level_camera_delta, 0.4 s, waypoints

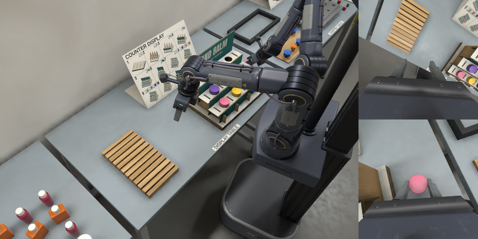R 393 1126 1322, -31 82 48, 84 0 54, 48. L 2 856 732, -19 98 7, 33 0 95, 61. Base. Camera 1183, 0 78 63, 100 0 0

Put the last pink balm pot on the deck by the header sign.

R476347481500500500490 L500500499500500500500 B500500500
